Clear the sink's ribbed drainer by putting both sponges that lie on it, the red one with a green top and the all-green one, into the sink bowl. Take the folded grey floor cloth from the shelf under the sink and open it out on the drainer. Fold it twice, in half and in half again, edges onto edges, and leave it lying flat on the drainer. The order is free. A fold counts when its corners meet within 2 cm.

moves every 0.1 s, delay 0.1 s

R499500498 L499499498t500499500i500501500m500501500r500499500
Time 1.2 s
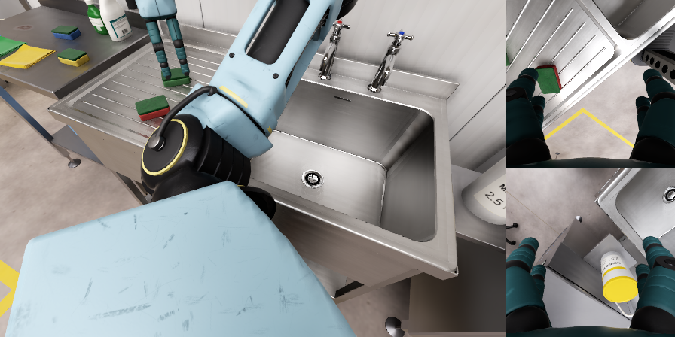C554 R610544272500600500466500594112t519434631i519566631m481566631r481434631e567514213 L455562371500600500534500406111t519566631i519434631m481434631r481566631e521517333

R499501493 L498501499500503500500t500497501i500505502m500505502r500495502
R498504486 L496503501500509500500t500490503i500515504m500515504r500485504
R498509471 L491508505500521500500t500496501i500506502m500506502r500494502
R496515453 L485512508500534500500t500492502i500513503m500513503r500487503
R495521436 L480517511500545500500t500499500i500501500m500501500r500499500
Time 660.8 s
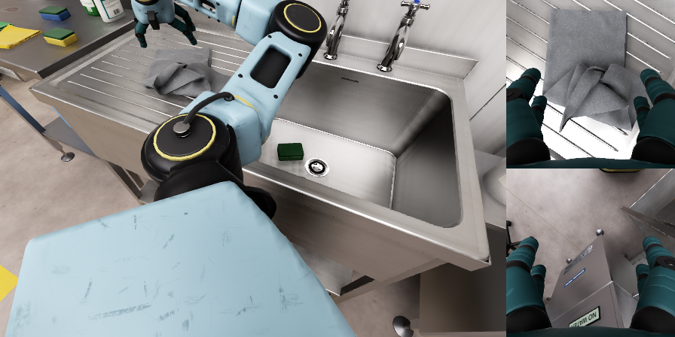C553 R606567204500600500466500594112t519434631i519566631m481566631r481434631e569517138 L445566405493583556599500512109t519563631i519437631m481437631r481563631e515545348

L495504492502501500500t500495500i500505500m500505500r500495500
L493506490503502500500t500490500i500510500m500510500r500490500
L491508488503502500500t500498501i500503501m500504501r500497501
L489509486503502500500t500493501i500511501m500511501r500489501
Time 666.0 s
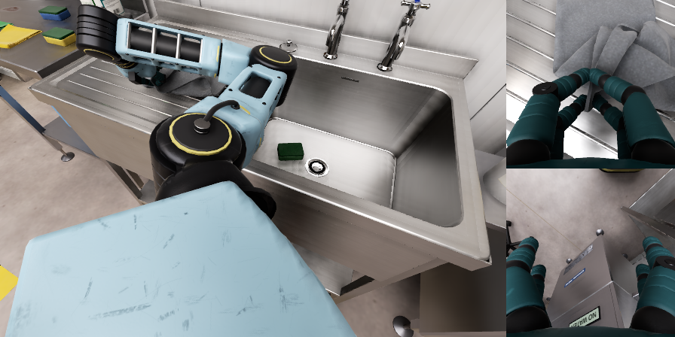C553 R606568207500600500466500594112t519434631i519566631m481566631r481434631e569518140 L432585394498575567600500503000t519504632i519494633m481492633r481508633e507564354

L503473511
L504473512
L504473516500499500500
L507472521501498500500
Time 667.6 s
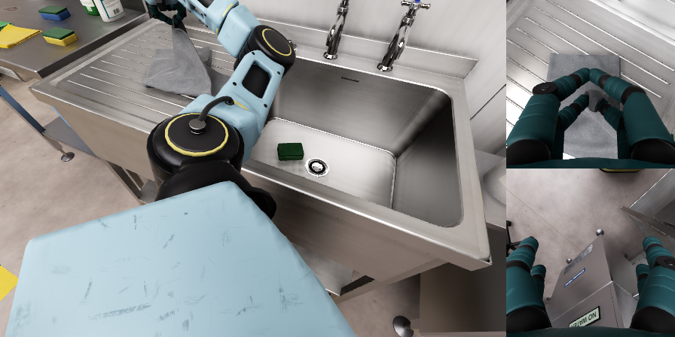C553 R606568207500600500466500594112t519434631i519566631m481566631r481434631e569518140 L445562431492575566599500512000t519504632i519494633m481492633r481508633e504557355

L515511533501500500500
L514511532
L512509527
L509507520
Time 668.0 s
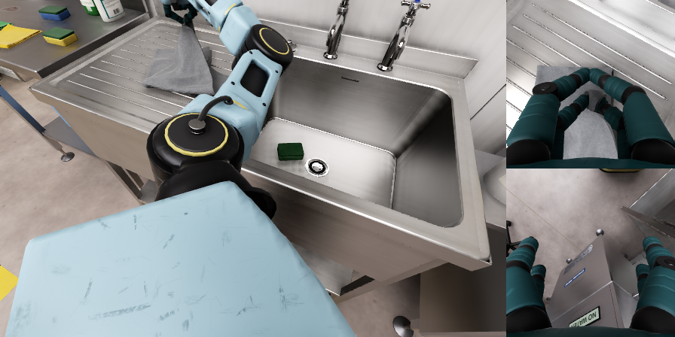C553 R606568207500600500466500594112t519434631i519566631m481566631r481434631e569518140 L450566441492575566599500512000t519504632i519494633m481492633r481508633e503557356

L506504513
hold
L501500502
hold
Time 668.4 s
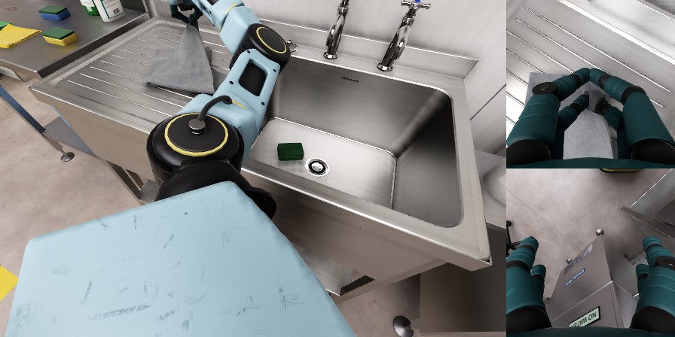C553 R606568207500600500466500594112t519434631i519566631m481566631r481434631e569518140 L451567445492575566599500512000t519504632i519494633m481492633r481508633e502557356

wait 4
L500501500500498500500
L501504502501495500500
L502510506501491501500
L504515509502487501500e506513498
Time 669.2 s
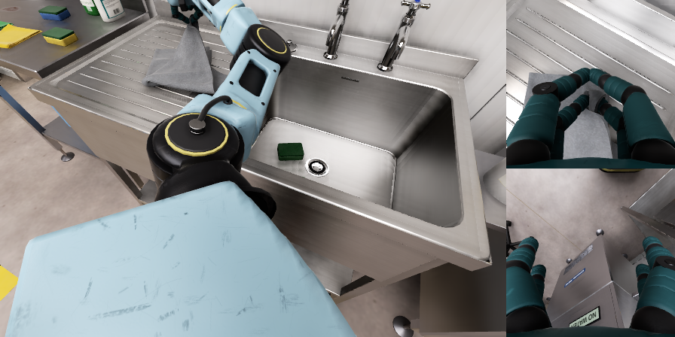C553 R606568207500600500466500594112t519434631i519566631m481566631r481434631e569518140 L452568446490574566599500515000t519504632i519494633m481492633r481508633e503558356

L504518512502484501500
L505520513502482501500
L505521512502482501500
L505521511502483501500
